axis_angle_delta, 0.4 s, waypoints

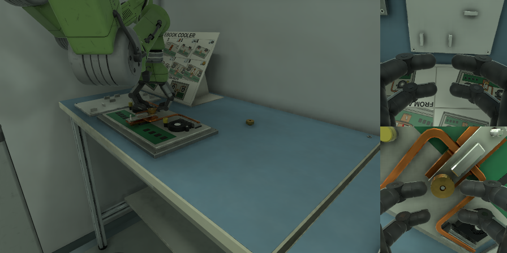R 317 46 38, -5 6 -100, -72 69 7, 32, tips 18 -24 130, 18 24 130, -18 24 131, -18 -24 130. L 463 317 106, 0 0 -100, -2 100 0, 15, tips 18 15 130, 18 -16 131, -18 -15 130, -18 15 130. Base. Camera -62 -585 283, 59 70 -39, 76 -65 -1

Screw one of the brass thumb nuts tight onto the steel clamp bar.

right position: -1.6 0.5 0.1; rotation: 0.10 -0.01 0.99 55.2; gripper: 3.2; thumb: 0.0 0.0 0.0; index: 0.0 0.0 0.0; middle: 0.0 0.0 0.0; ring: 0.0 0.0 0.0
left position: 0.0 0.0 0.0; rotation: 0.61 0.79 0.04 0.1; gripper: 1.5; thumb: 0.0 0.0 0.0; index: 0.0 0.0 0.0; middle: 0.0 -0.1 0.0; ring: 0.0 0.0 0.0
base: 0.0 0.0 0.0
